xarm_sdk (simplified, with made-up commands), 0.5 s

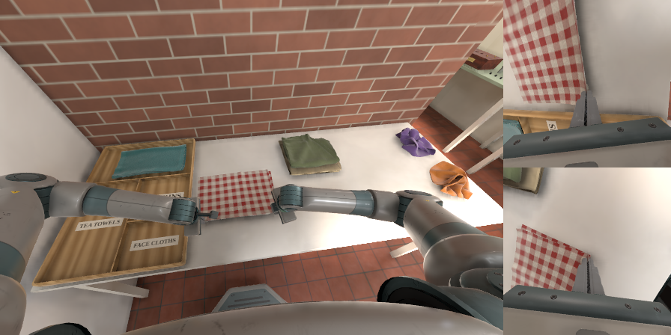R 477 -160 832, 29 2 -96, -94 -19 -29, 2. L 468 169 833, 29 0 -96, -96 -2 -29, 2. Base. Head -7 51. Camera 131 -9 1582, 63 -7 -78, -11 -99 0
right.set_servo_cartesian([477.3, -160.4, 832.1, -163.2, -2.3, -79.0])
right.set_gripper_position(16)
left.set_servo_cartesian([468.2, 168.9, 832.7, -163.1, -0.5, -88.7])
left.set_gripper_position(13)
base.move(0.0, 0.0, 0.0)
head.move(-6.5, 50.6)

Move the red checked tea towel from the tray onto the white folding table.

right.set_servo_cartesian([461.3, -162.9, 841.0, -166.1, -2.3, -78.9])
right.set_gripper_position(267)
left.set_servo_cartesian([452.7, 169.8, 841.6, -166.2, 0.1, -88.6])
left.set_gripper_position(198)
